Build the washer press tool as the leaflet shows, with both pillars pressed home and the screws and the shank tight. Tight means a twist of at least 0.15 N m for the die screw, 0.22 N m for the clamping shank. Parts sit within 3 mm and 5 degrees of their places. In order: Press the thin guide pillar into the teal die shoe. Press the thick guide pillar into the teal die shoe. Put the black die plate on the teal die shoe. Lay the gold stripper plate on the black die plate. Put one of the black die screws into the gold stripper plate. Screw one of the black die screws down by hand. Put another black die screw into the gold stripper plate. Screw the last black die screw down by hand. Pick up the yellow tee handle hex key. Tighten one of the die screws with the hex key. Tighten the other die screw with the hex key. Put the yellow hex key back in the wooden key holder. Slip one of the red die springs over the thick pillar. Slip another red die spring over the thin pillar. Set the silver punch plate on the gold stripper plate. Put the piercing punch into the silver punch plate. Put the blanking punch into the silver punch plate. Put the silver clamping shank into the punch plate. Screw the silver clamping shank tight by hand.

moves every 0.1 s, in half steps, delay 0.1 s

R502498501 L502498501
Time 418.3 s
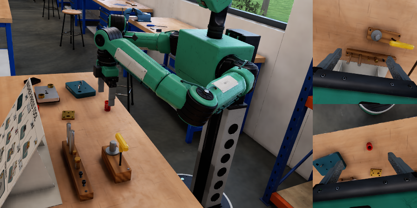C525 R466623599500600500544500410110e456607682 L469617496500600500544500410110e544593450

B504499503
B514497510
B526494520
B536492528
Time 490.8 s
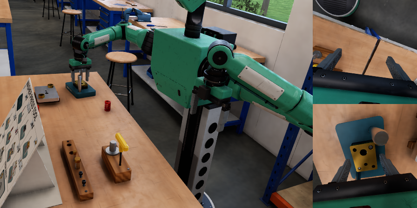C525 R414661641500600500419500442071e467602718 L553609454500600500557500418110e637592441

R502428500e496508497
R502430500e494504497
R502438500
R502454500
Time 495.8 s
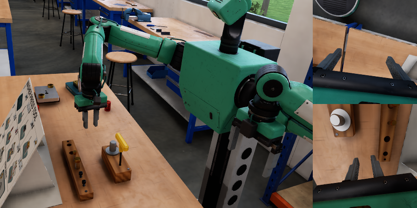C525 R456651488500600501417501445029e447576582 L573609405500600500550500413110e655592386

R498510384
R502508386
R504506390498498502500
R503510398
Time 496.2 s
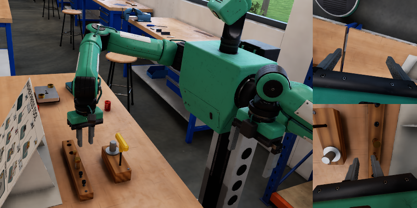C525 R456653466500600501417501444029e450580557 L573609405500600500550500413110e655592386

R500514410
R500526438
R500536466
R499534490
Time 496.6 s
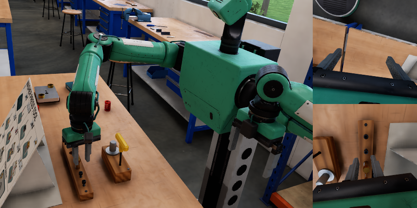C525 R457660450500600501418501443029e455585542 L573609405500600500550500413110e655592386

R500522500
R500510504
hold
hold
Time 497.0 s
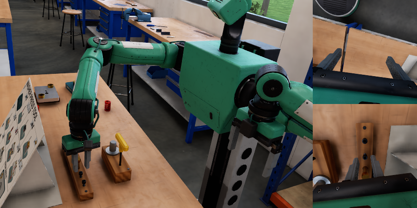C525 R457663450500600500418500443029e455587542 L573609405500600500550500413110e655592386

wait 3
R500498504
R500498506
hold
hold
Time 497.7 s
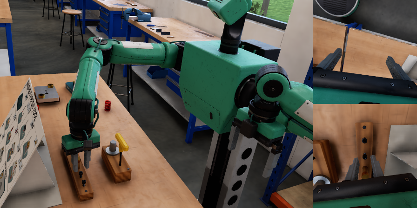C525 R457663451500600500418500443029e455587542 L573609405500600500550500413110e655592386

R500498502
hold
R502500502
R500506504
R500514504
R498522504
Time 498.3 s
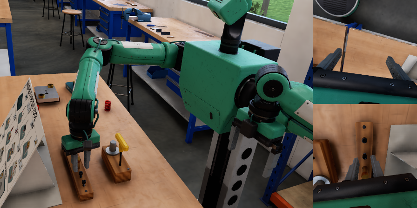C525 R457664451500600500418500443029e455588542 L573609405500600500550500413110e655592386

R500522504
R500516504
R500510504
hold
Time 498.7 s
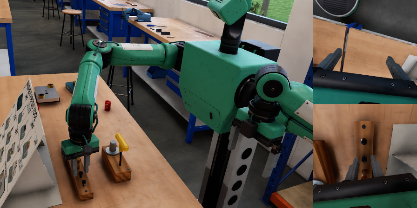C525 R456668451500600500418500443029e454590542 L573609405500600500550500413110e655592386

hold
R502498504500500500471
hold
hold
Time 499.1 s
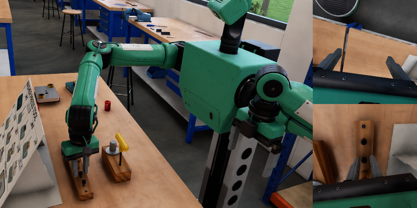C525 R456669451500600500418500443012e454590542 L573609405500600500550500413110e655592386

hold
R500496502
R500482502
R502466502
R502458502e502474498
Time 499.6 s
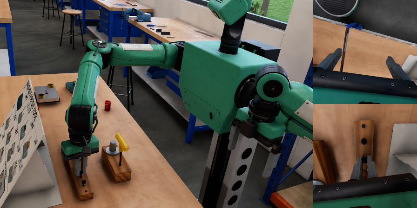C525 R456666451500600500418500443012e454589542 L573609405500600500550500413110e655592386

R502462502
R502476502
R502492502
hold
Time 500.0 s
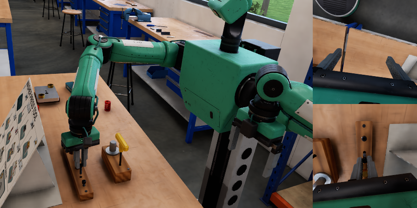C525 R456660451500600500418500443012e455585542 L573609405500600500550500413110e655592386

hold
R502486504
R499472508500498500500
R497454518
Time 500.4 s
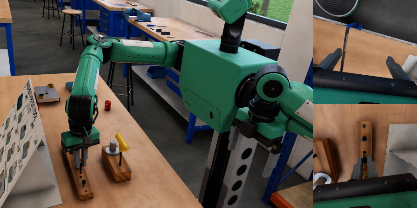C525 R456657452500600500418500443012e454584543 L573609405500600500550500413110e655592386

R494440532500496500500
R490438557500492500500
R486444579500488500500
R479458599500486500500
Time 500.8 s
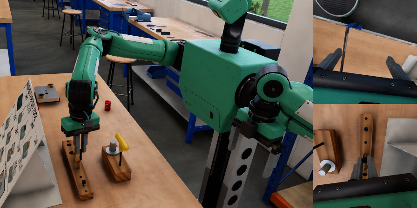C525 R454646460499600500421500439012e451576555 L573609405500600500550500413110e655592386

R474474610500484498500
R472484614502484498500e487490605
R472490614502484500500e493492604
R472492612502484500500e499500604
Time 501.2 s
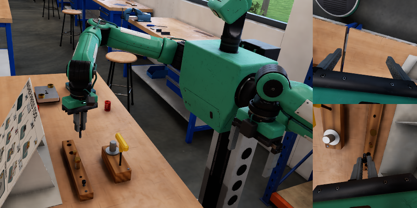C525 R448641487499600500429499429012e448574579 L573609406500600500550500413110e655592386

R472492612500484498500e504506607
R472494614500484498500e508508607
R470496618502484500500e514508607
R469496620502484500500e523512606
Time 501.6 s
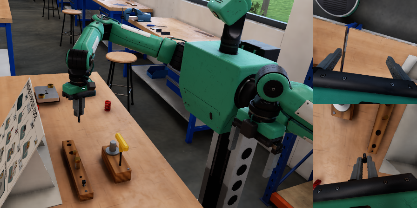C525 R441640511500600500439500421012e450575604 L572609405500600500550500413110e655592386

R470494618500484500500e529514604
R472492614500484500500
R474490612502484500500
R478494613502484500500
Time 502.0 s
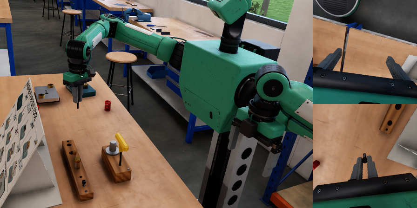C525 R434638537500600500449500414012e457579627 L573609406500600500550500413110e655592386

R478494611502484500500
R478496611500484500500
R476496613500484500500
R476494613502484500500e553516566
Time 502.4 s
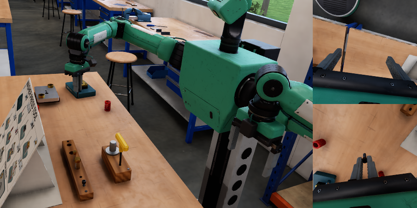C525 R429638561500600499461499408012e469584646 L572609406500600500550500413110e655592386

R476492611502482500500e552516560
R474492610502484500500
R474494612500484500500
R474496612500484500500
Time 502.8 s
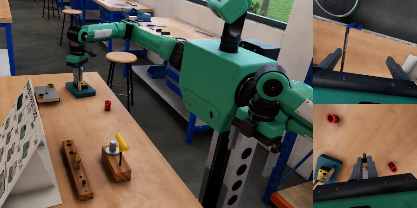C525 R424637583500600500471500404012e481589659 L572609406500600500550500413110e655591386

R470494612502484500500
R470494614502484500500
R470494614500484502500
R474496614502484500500
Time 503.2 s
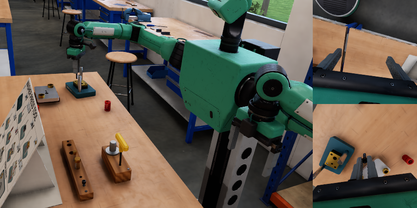C525 R416636611500600499485499401012e490593666 L572609406500600500550500413110e655591386

R476498609502484500500
R477506599502484502500e519516511
R477516593502486502500
R479532577500488500500
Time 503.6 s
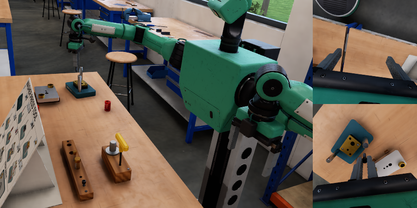C525 R410638634500600500497500400012e495596669 L572609406500600500550500414110e654593386

R484548559500490500500
R491560537
R497558518502498502500
R500544506
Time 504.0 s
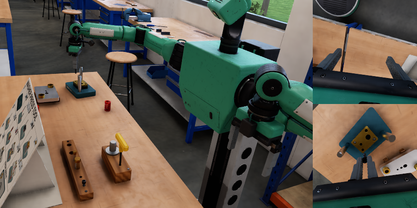C525 R408648643500600500502500400012e497596670 L572609406500600500550500413110e654592386

R502526500
R504512498
hold
hold
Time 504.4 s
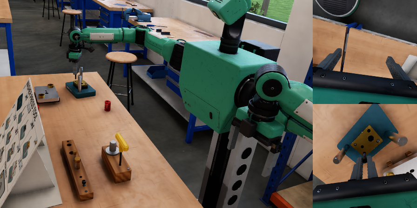C525 R408654643500600500502500400012e497596670 L572609406500600500550500413110e654592386

hold
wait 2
R502496496
hold
hold
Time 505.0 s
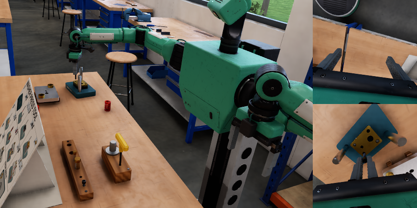C525 R408654643500600500502500400012e497596670 L572609406500600500550500413110e654592386

hold
R502504502498500500500
R500510506496500500500
R498512506496500500500
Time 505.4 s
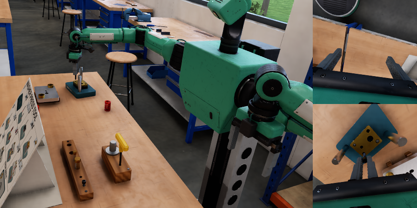C525 R407655643500600499502499400012e497596670 L572609406500600500550500413110e654592386

R498514504
R500516504498500500500
R502518502
R502524500
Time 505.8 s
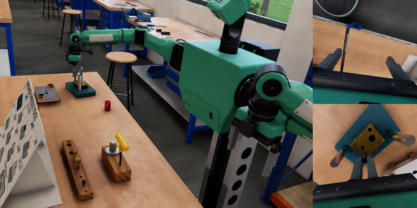C525 R407659644500600497502497400012e496596670 L572609406500600500550500413110e654592386

R502528502
R504524502
R504516500
R502508502
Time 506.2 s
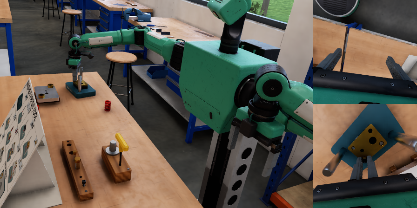C525 R407664644500600497502497400012e496596670 L573609406500600500550500413110e655592386

hold
hold
hold
R502506504504546500500
R502506504506592500500
